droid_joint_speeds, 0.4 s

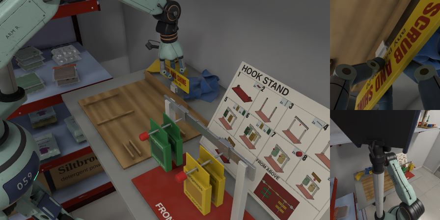R joints -50 45 72 -8 53 8, 402 484 131, 6 6 -100, 69 71 9, 7, tips 0 -8 147, 10 8 149, -10 8 148. Torso joints 280. Base. Camera 641 -471 672, -23 78 -58, 97 25 -4

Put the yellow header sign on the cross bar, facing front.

[0.00, -0.01, -0.01, 0.00, 0.02, -0.01, 1.00, 0.000, 0.000, 0.000, 0.000, 0.000, 0.000, 0.000, 0.000, 0.000, 0.000, 0.000, 0.000, 0.000]
